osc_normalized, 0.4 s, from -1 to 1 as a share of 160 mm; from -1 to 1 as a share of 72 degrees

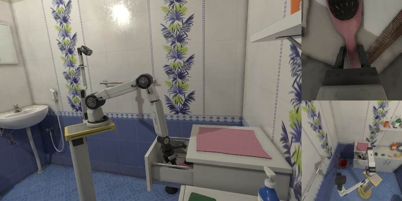R 469 -249 21, 32 -7 -95, -20 -98 0, 34. Camera -26 -993 625, 43 88 -22, 89 -46 -7

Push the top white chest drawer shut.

[0.001, 0.000, 0.018, 0.000, 0.000, 0.000, -0.23]
